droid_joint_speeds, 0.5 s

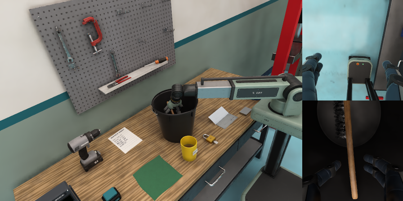R joints 45 93 151 -22 -83 -23, 417 -671 141, -14 -39 -91, 93 -37 1, 49, tips 0 -34 145, 12 32 147, -12 32 146. L joints 0 103 231 0 -103 90, 683 169 236, 0 0 -100, 0 -100 0, 126, tips 0 75 145, 12 -74 147, -12 -74 147. Torso joints 680. Camera 1074 60 917, -47 -68 -56, -75 64 -15

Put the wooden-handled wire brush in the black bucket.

[-0.03, 0.09, -0.003, 0.00, -0.10, 0.00, 0.60, 0.000, 0.000, 0.000, 0.000, 0.000, 0.000, 0.000, 0.000, 0.000, 0.00, 0.00, 0.000, 0.00, 0.00, 0.00, 0.00, 0.000, 0.000, 0.000, 0.000, 0.000, 0.000, 0.000, 0.000, 0.000, 0.000]
